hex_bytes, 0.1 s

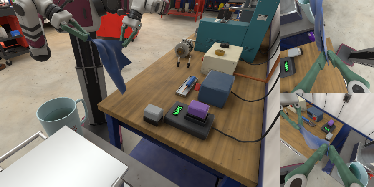R -220 206 667, 80 58 -15, -17 -2 -98, 2. L -82 278 789, -42 83 -38, -78 -12 61, 2. Camera 1453, 0 59 81, 100 0 0

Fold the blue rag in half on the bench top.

800800800800800800FFF7FF7E07958327837F5FED
